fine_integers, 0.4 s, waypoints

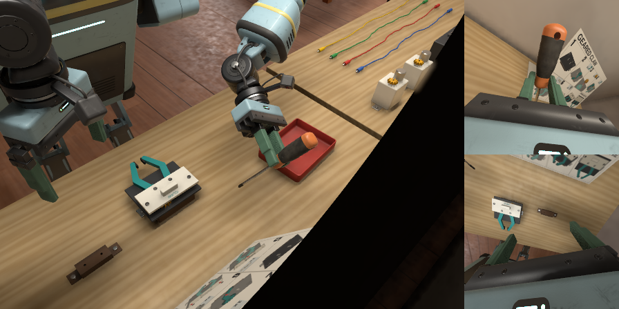R 441 -88 305, 0 0 -100, 57 -82 0, 108. L 527 239 173, 91 -25 -32, -3 -83 56, 26. Base. Camera 838 -115 688, -53 42 -74, 60 80 2
44101,-8794,30533,-29951,-9401,-88,10778,52695,23878,17264,21748,3952,14274,2626,0,0,0

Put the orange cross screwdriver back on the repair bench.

43519,-12764,30252,-29953,-9379,-49,10778,54078,27461,16668,22399,7530,13094,4,-94,-16,1
